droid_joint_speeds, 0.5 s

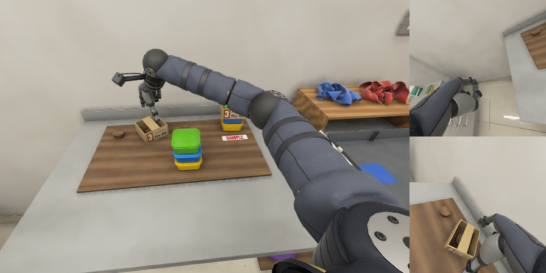R joints 84 34 -71 72 57 -74 38, 715 -219 132, 0 0 -100, 100 -3 0, 96, tips 15 -12 123, 24 106 124, 6 106 125, -10 40 66, -21 39 60. L joints 74 64 -44 110 69 -94 37, 529 332 216, -3 0 -100, -100 -2 3, 0, tips 33 -78 95, 28 -110 122, 5 -40 64, -10 -37 59, -22 -38 55. Torso joints 602. Base. Head -34 40. Camera 121 -48 504, 63 -43 -64, -56 -83 0

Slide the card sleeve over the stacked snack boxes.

[-0.02, -0.17, 0.02, -0.37, 0.07, 0.18, -0.32, 0.00, 0.000, 0.000, 0.000, 0.000, 0.000, 0.000, 0.000, 0.000, 0.000, 0.000, 0.000, 0.000, 0.000, 0.000, 0.000, 0.00, 0.00, 0.00, 0.00, 0.00, 0.00, 0.00, 1.00, 0.000, 0.000, 0.000, 0.000, 0.000, 0.000, 0.000, 0.000, 0.000, 0.000, 0.000, 0.000, 0.000, 0.000, 0.000, 0.000, 0.000, 0.000, 0.000, 0.00, 0.00]
